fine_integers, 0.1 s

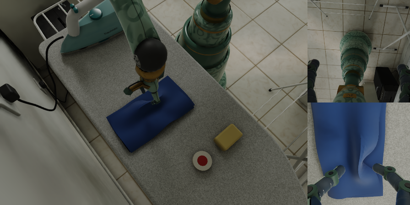R 195 -511 957, 6 -11 -99, -100 3 -7, 30, tips 0 -21 96, 0 21 96. L 357 -25 1144, 0 0 -100, 0 -100 0, 83, tips 0 50 96, 0 -49 97. Camera 383 -651 1533, -27 23 -94, 63 77 1
19472,-51094,95707,21623,-22304,1888,3041,0,-2070,9594,0,2060,9635,35712,-2528,114352,-31389,-11,33,8320,0,4966,9636,0,-4932,9672

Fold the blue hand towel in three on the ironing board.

19939,-49172,94601,20578,-22688,1044,3021,0,-2076,9592,0,2068,9631,35711,-2527,114350,-31380,-9,34,8320,0,4966,9636,0,-4932,9672
